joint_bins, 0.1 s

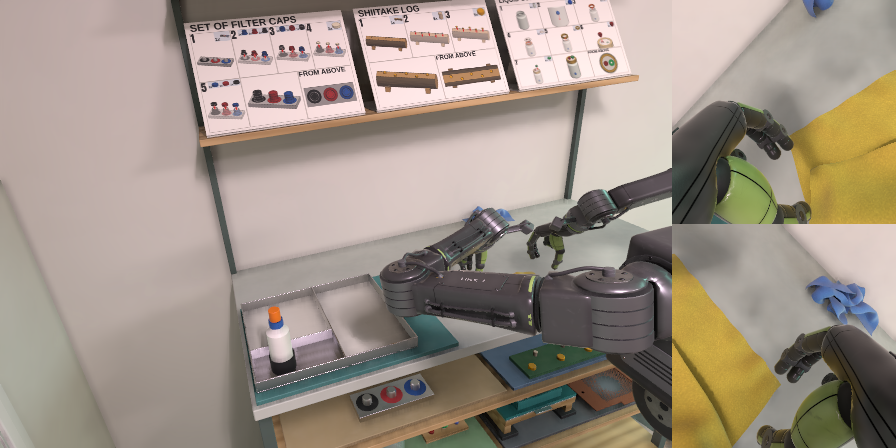R joints 98 37 -106 114 -130 67 -98, 504 -94 85, 4 0 -100, 99 12 4, 50, tips 15 15 124, 24 79 125, 6 79 125, -10 40 66, -21 39 59. L joints 77 41 -81 110 46 -74 62, 528 117 84, 4 0 -100, -98 17 -4, 49, tips 15 -15 124, 24 -79 125, 6 -79 125, -10 -41 66, -21 -39 60. Torso joints 406. Base. Camera -330 694 699, 88 -23 -41, -28 -95 -9

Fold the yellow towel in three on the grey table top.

125 126 128 117 130 123 124 133 128 128 128 128 128 128 128 128 128 128 128 128 128 128 128 127 123 127 116 128 134 121 132 128 128 128 128 128 128 128 128 128 128 128 128 128 128 128 128 128 128 128
